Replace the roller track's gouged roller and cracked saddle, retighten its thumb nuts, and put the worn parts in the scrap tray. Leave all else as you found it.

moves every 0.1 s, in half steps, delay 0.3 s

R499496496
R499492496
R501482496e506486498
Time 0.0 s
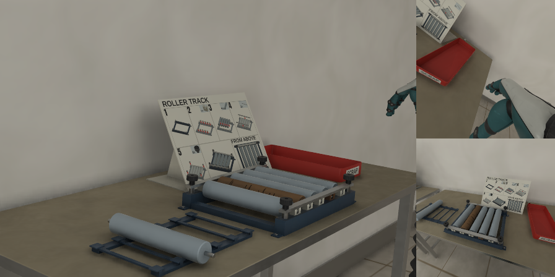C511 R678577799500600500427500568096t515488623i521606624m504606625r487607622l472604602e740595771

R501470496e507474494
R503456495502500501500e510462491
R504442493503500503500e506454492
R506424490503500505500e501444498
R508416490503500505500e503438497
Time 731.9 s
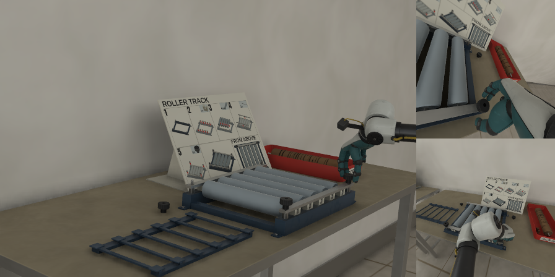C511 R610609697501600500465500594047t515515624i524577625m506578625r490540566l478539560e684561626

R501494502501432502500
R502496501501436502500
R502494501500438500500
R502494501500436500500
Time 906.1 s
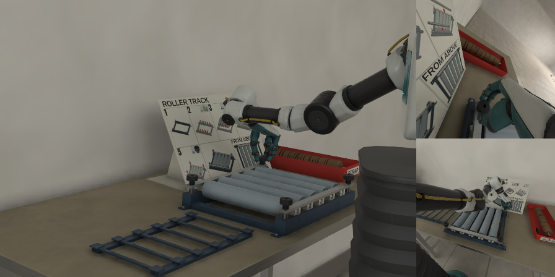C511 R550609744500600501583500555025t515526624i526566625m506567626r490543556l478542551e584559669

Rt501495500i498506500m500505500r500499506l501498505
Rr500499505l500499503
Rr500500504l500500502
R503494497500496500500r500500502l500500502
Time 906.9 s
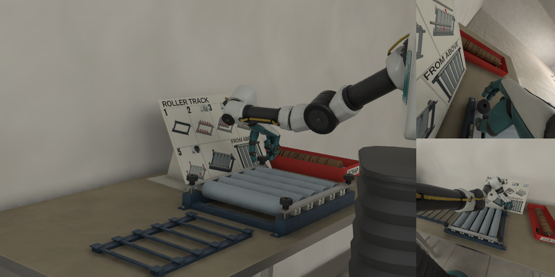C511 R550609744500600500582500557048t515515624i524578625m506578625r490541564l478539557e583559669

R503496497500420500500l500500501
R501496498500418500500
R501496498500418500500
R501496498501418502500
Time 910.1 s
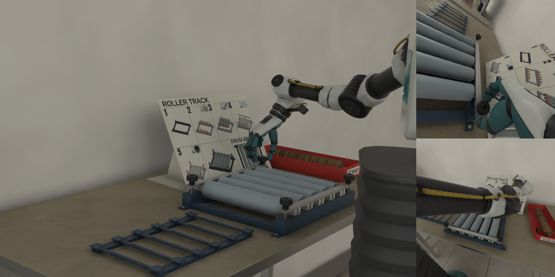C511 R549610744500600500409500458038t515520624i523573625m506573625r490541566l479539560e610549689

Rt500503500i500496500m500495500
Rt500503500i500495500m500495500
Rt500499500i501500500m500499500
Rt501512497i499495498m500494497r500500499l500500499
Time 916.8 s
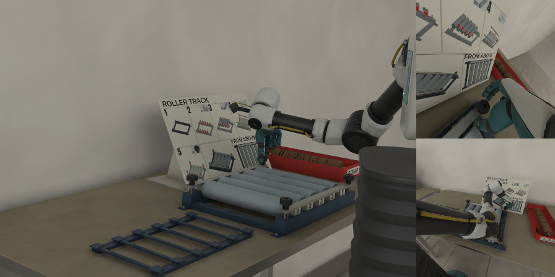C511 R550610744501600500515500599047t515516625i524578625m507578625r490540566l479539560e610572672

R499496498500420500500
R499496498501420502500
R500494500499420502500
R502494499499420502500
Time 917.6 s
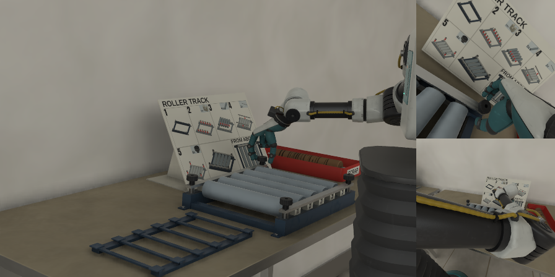C511 R550610743501600500420500560047t515516625i524578625m507578625r490540566l479539560e639555688

R500494500500430500500
R499496498500428500500
R499496498500426500500
R499496496501432502500
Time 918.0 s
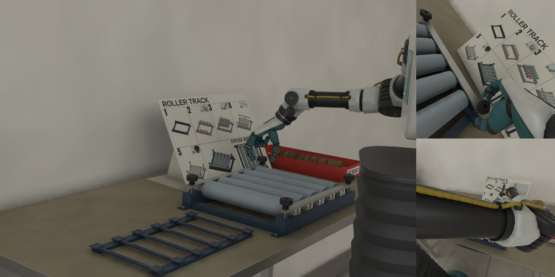C511 R550610744501600500401501516047t515516625i524578625m507578625r490540566l479539560e636549691

R500496494500442500500
R502496493500460500500
R502496491500478500500
hold
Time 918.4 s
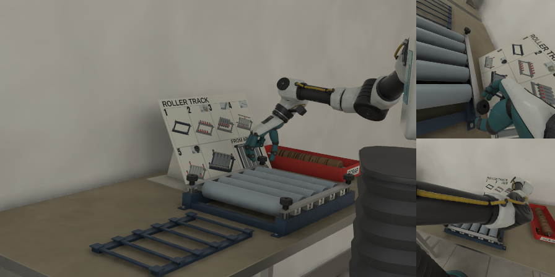C511 R550610744500600500404500471047t515516625i524578625m507578625r490540566l479539560e621551690

hold
hold
Rt500505500i500495500m500495500
hold
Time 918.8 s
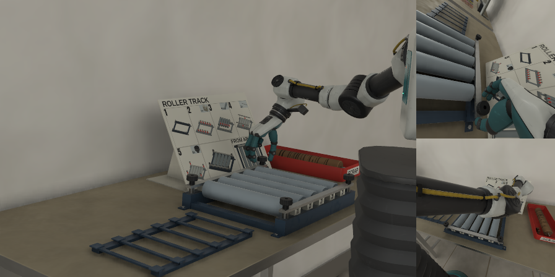C511 R549610744500600500409500458047t515516625i524578625m507578625r490540566l479539560e611549689

Rt500505500i500495500m500495500
Rt500505500i500496500m500495500
Rt500505500i500496500m500495500
Rt500505500i500496500m500495500
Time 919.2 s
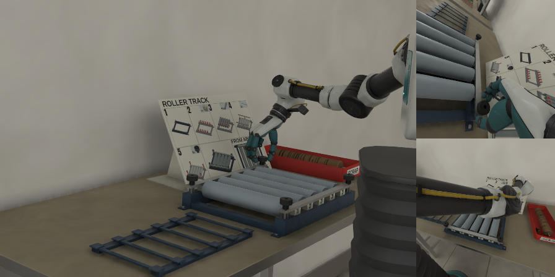C511 R550610744500600500409500458038t515520625i524574625m507574625r490540566l479539560e611549689

Rt500501499i500496500m500495500
Ri500496500m500495500
Ri500496501m500499500
Ri500496500
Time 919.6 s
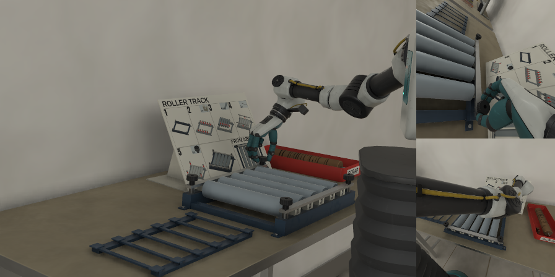C511 R550610744500600500409500458029t515524625i524569625m507568625r490540566l479539560e611549689

Rt499500500i500494500
Rt501514497i499493498m499492497r500500499l500500499
Rt503531490i497486495m499484494r500500497l500500497
Rt505544481i496479491m499479490
R503494497500506500500t505542481r500500497l501500497
R503494497500518500500t505542480i497477491m499479490r500500497l501501497
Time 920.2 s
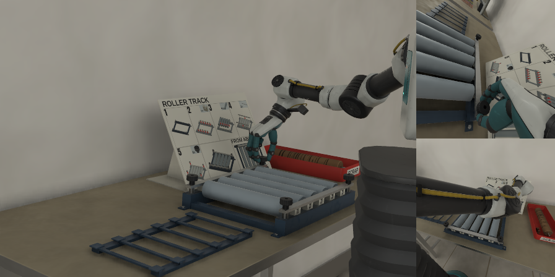C511 R549610744500600500409500458025t515524624i524564626m506565625r490540566l479539559e611549689

R503494497502534499500
R503494497502552499500m497478490r500500497l500500498
R503494497500564500500r500500497l500500498
R503494497500568500500
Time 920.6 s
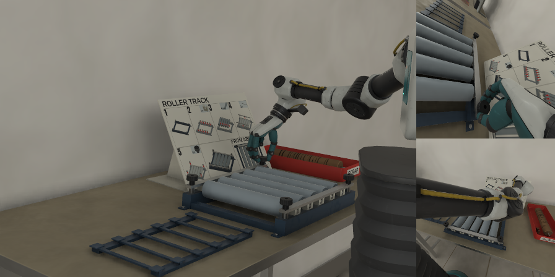C511 R550610744500600500406500465023t516526624i523564625m508565625r491540561l479540555e613550689

R502494499500568500500
R500494500500568500500t501539481i498476490r499501498l500501498
R499494498501570502500
R501494498502570501500t499539482
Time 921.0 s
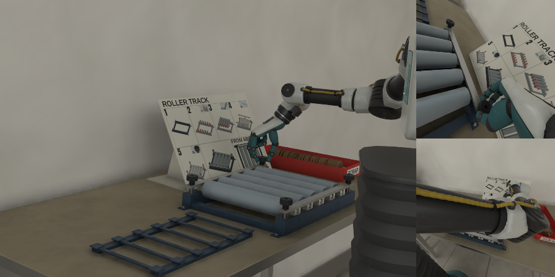C511 R550610743501600500400501504020t518528623i522564626m500563625r491540558l479540553e631551691

R501494498502564501500t499539481i495478491r500502499l500501499
R499494498500552500500
R501494498500536500500m506479489
R501494498500520500500
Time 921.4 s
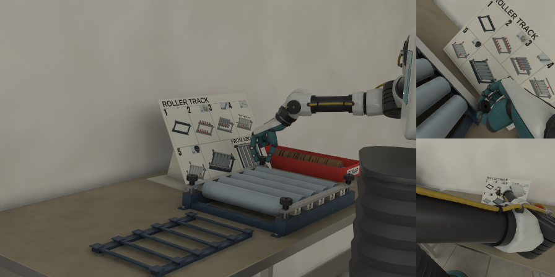C511 R550610744500600500412500547019t516528623i527562625m500562625r490541557l479541551e639550690

R502494499
hold
Rm506478488r500501500
hold
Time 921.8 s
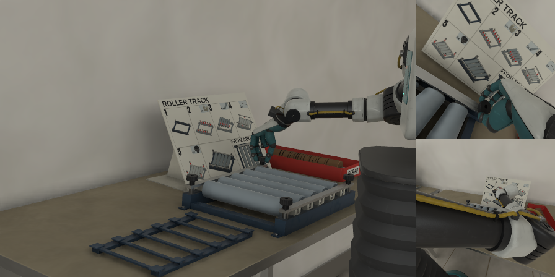C511 R549610744500600500424500565018t514528623i527561625m499562625r490542556l478542551e640554688

R501494498500510500500i493479490
R501494496500520500500m501478489
R501494496500530500500
R501494496499530498500
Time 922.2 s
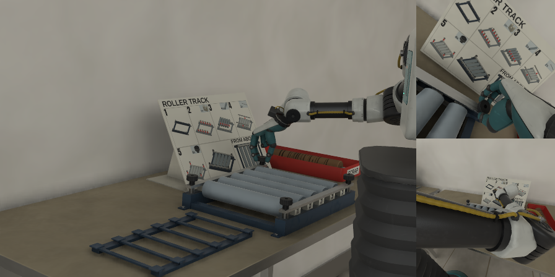C511 R550610744500600500424500565020t513528623i528561625m505564625r490543556l478542551e639554688

R502494493499522498500t508540482m497479490
hold
R504494493500502500500t512540481
R505494495
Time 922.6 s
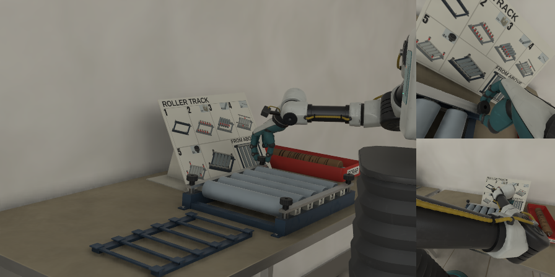C511 R549610744500600500437500578022t508527623i523563625m509565625r490543556l478542551e638558686

Rt513540481m497478489
hold
R503494495499504498500
R503494495499516498500
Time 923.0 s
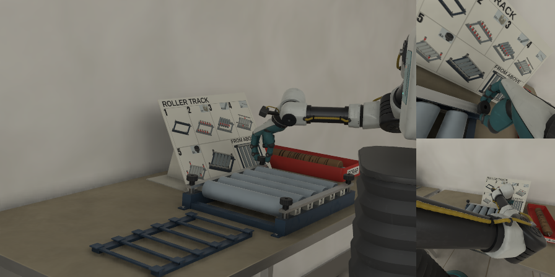C511 R549610744500600501439499579022t509527623i523563625m508565625r490543556l478542551e637559686

R501494496498526501500t510540481m502478489
R500494494500530500500
R500494494500526500500t509541481m499479490
R499494488500516500500m494480491
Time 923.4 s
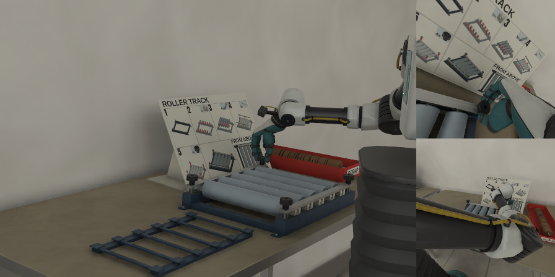C511 R550610744500600500444500583022t513527623i522564625m504564625r490543556l478542551e636560685

R499494490
Rm497479490
hold
R500494494498500501500
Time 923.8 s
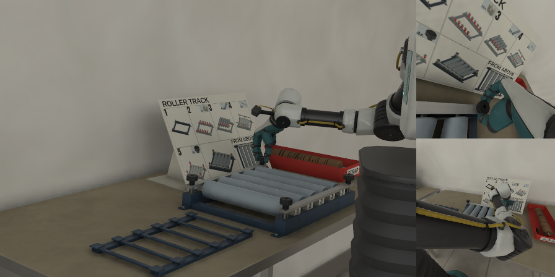C511 R550610744500600501457499590022t513527624i523565625m507565625r490543556l478542551e633564682

R500494494498510501500
R500494494498522501500
R500496494498530501500
R500496494500530500500
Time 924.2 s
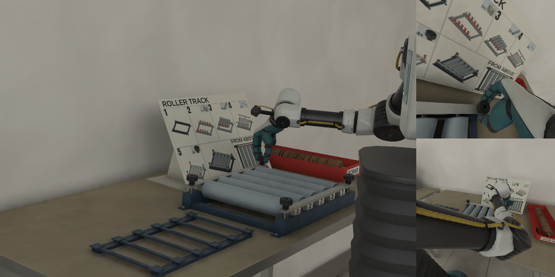C511 R550610744500600501457499590022t513527624i522565625m506564625r490543556l478542551e633564682

R500494494500520500500
Rt510541481m499478489
hold
hold
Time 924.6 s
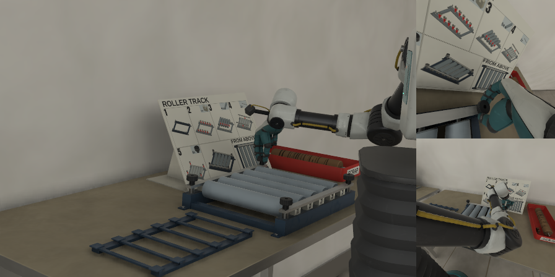C511 R550610744500600501474499597022t513527624i522565625m506564625r490543556l478542551e628567680

R497496490498500501500
R498496492498506501500
R498496492498516501500
R500494494500526500500
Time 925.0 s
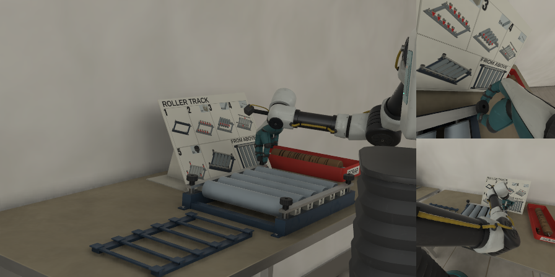C511 R550610745500600501476499597023t515526624i523565625m511564625r490543556l478542551e627568679

R500496494500530500500
R500496494500526500500t511542480
hold
R500494494498506501500
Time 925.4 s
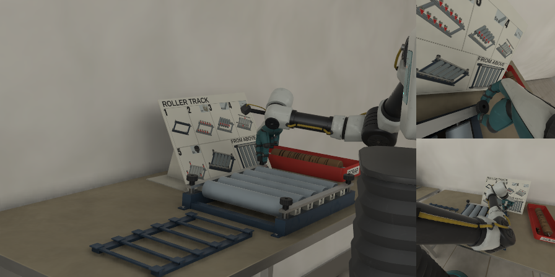C511 R550610745500600501488499599023t513526624i523564625m511564625r490543556l478542551e624569678

hold
hold
R500496494500512500500
R501496496500524500500t512542479m494477488
